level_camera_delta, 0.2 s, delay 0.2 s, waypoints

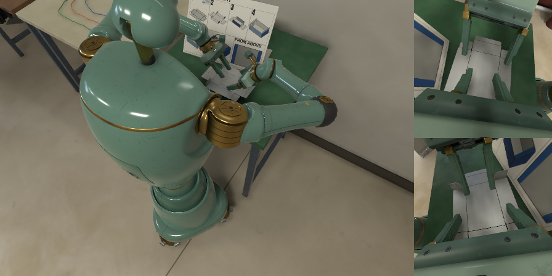R 81 879 804, -59 69 41, 57 0 82, 101. L 32 862 841, 54 75 -38, -57 -1 -82, 46. Base. Camera 942, -5 86 50, 100 6 0

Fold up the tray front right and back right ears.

R547502469507500510509 L526511482502500503494 B500500500
